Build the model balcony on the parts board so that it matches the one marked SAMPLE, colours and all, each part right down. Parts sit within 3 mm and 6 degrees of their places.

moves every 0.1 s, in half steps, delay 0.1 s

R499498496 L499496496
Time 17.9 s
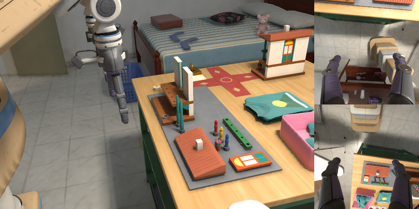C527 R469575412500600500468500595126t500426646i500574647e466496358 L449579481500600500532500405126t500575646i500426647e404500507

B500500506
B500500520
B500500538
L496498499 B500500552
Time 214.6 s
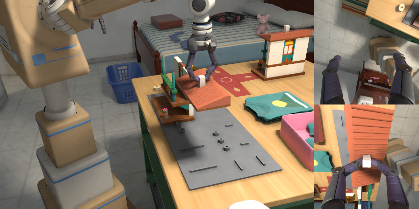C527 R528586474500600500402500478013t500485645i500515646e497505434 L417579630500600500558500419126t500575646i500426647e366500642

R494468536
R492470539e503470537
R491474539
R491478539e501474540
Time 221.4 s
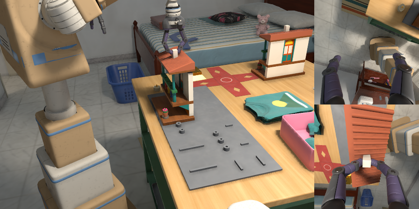C527 R511589550500600500402500478013t500485645i500515646e491504500 L417579631500600500558500419126t500575646i500426647e366500642

R499498496
R499500496
R499500496
hold
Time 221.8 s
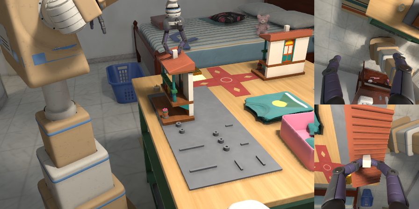C527 R511590550500600500402500478013t500485645i500515646e491505500 L417579631500600500558500419126t500575646i500426647e366500642

R498498494
R498500494
hold
R499498496
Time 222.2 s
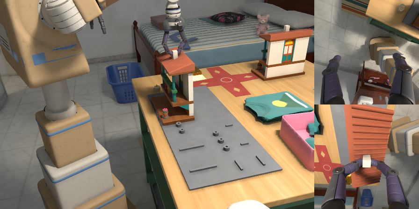C527 R511590550500600500402500478013t500485645i500515646e492505500 L417579631500600500558500419126t500575646i500426647e366500642

R499498496
R499500496
hold
R498500494
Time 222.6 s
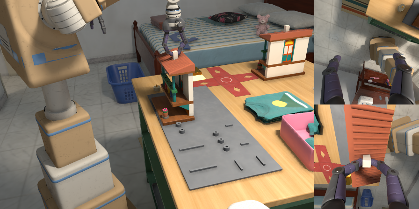C527 R511591550500600500402500478013t500485645i500515646e492505500 L417579631500600500558500419126t500575646i500426647e366500642

hold
R499500496
hold
R499500496
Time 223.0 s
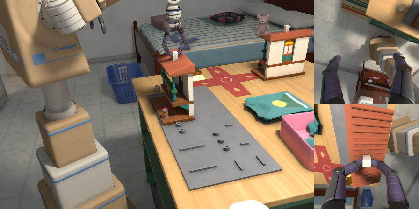C527 R511591550500600500402500478013t500485645i500515646e492506500 L416579631500600500558500419126t500575646i500426647e366500642

R499496496
hold
hold
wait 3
R497498497t500516493i500476489
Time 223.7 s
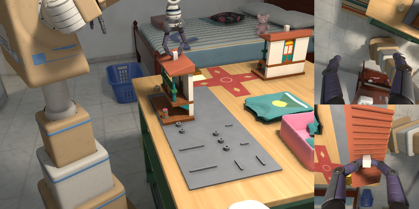C527 R511591550500600500402500478014t500485645i500515646e492505500 L417579631500600500558500419126t500575646i500426647e366500642

Rt500503499i500495499
Rt500498500i500501500
Rt500497500i500503500
Rt500493500i500508500
Rt500485500i500515500
Rt500488500i500513500
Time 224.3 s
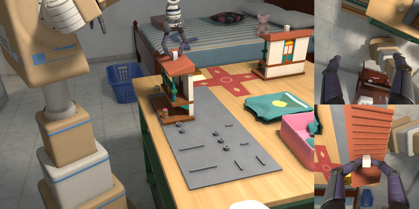C527 R511591551500600500402500478031t500476646i500523646e492506501 L417579631500600500558500419126t500575646i500426647e366500642

Rt500493500i500507500
hold
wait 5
R498496494
R498492494
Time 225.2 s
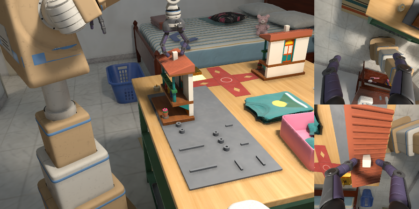C527 R511591550500600500402500478045t500469646i500530646e492505500 L417579631500600500558500419126t500575646i500426647e366500642

R499484496
R499476496
R499470496
R496468495
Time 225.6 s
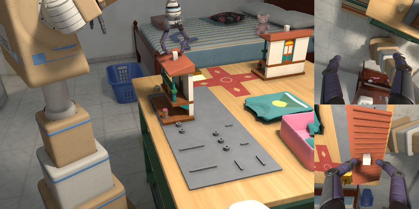C527 R511587550500600500402500478045t500469646i500530646e491503500 L417579631500600500558500419126t500575646i500426647e366500642

R498470494
R498478494
R499486496
hold
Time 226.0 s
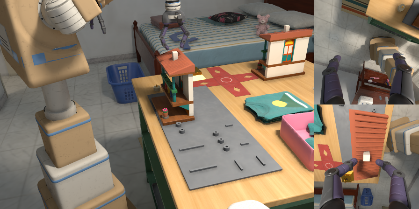C527 R511583550500600500402500478045t500469646i500530646e490501500 L417579631500600500558500419126t500575646i500426647e366500642

hold
hold
R493494492t500490500i500510500
R487488488500502500500t500478500i500522500
R478478480500504500500t500467500i500533500
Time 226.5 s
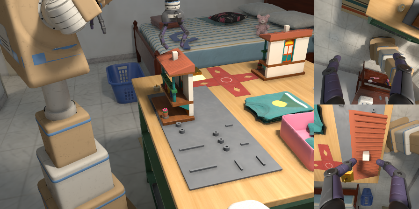C527 R510582550500600500402500479063t500459646i500539647e490500499 L417579631500600500558500419126t500575646i500426647e366500642

R470474475500506500500t500469501i500535500e501472474
R464474470500506500500
R459478468501506502500e498470471
R457484469499508503500t500494499
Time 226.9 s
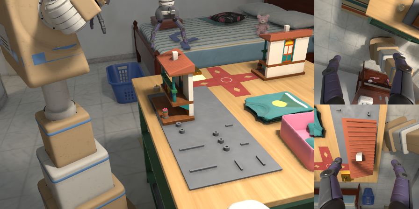C527 R503577545501600500402501483126t500428647i500574647e491493492 L416579631500600500558500419126t500575646i500426647e366500642

R455492467499510503500t500496499
R451500469498512501500t500499500
R451504471500514500500t500501500e508496480
R451508471501514502500
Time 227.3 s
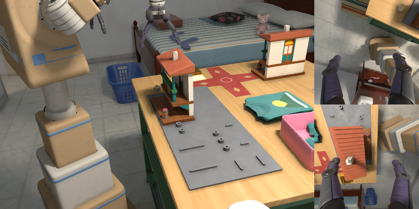C527 R493577539501600500400501491126t500425646i500574647e492491486 L417579631500600500558500419126t500575646i500426647e366500642

R449508469501514502500
R451512469499514503500
R453512470499514503500
R454516472499514503500
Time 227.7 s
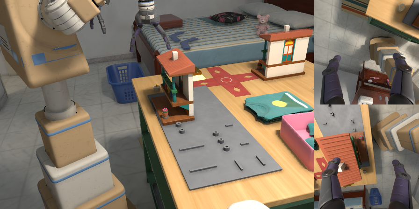C527 R483579533500600500400500501126t500426646i500574647e494492482 L417579631500600500558500419126t500575646i500426647e366500642

R456518473500516500500
R456520471500516500500
R458520470501516502500
R461520474501516502500
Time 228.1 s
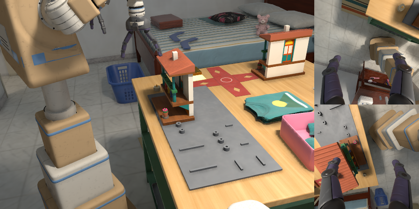C527 R475584528500600500401500513126t500426646i500574647e496495482 L417579631500600500558500419126t500575646i500426647e366500642

R466520476498514501500e502508506
R474516480498510501500
R482510485500508500500
R490504491501504502500
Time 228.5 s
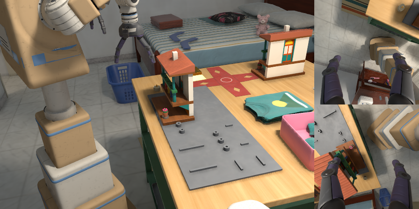C527 R469588524500600500402500521126t500426646i500574647e496496483 L417579631500600500558500419126t500575646i500426647e366500642

hold
hold
hold
hold
hold
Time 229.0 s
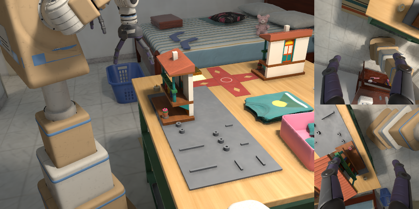C527 R469588524499600500402500521126t500426646i500574647e496496482 L417579631500600500558500419126t500575646i500426647e366500642

R500498500
hold
hold
hold
hold
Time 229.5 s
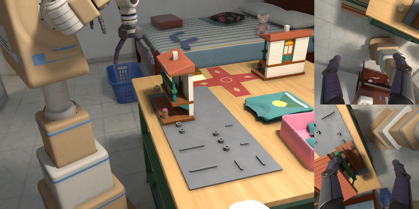C527 R469588524499600500402500521126t500426646i500574647e496497483 L417579631500600500558500419126t500575646i500426647e366500642

hold
hold
hold
hold
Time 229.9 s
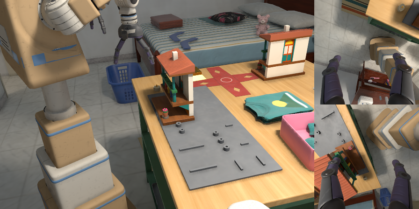C527 R469588524499600500402500521126t500426646i500574647e496496483 L417579631500600500558500419126t500575646i500426647e366500642

hold
hold
hold
hold
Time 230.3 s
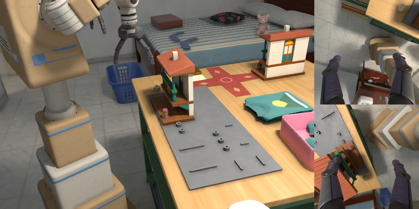C527 R469588524499600500402500521126t500426646i500574647e496496483 L417579631500600500558500419126t500575646i500426647e366500642

done
